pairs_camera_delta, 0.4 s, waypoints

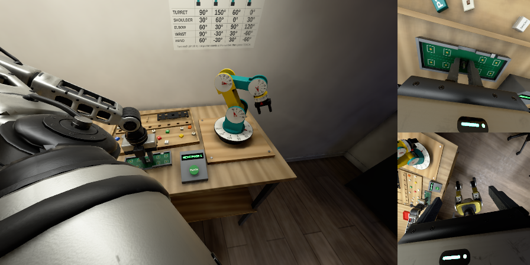R 284 -137 69, 0 73 68, 71 48 -52, 110. L -212 113 549, 0 73 68, 98 -13 14, 20. Base. Head 45 43. Camera 483, 0 -73 -68

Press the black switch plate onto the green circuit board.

R: position x=+0 y=+0 z=+0 | L: position x=+3 y=-39 z=-19 rotation rx=+0.0 ry=+2.7 rz=+2.6 grip=+40 | base forward=+0 left=+0 turn_left=+0.0
